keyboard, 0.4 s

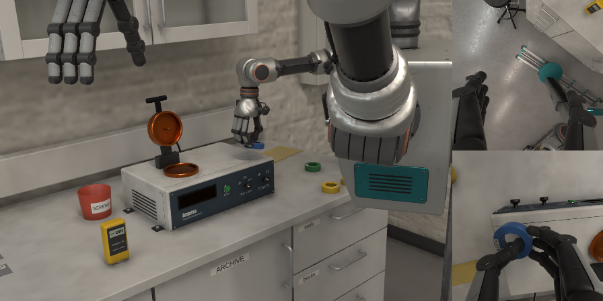R 51 447 1545, -6 100 -4, -78 -7 -62, 12, tips 0 -15 146, 23 8 144, 0 15 145, -23 6 144. L -158 71 651, 0 100 0, 38 0 92, 126, tips 0 76 145, 23 -74 147, 0 -74 147, -23 -74 147. Base. Camera 639, -1 29 96, 100 5 0

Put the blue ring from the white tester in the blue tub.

R> d66 f1 w34 x12
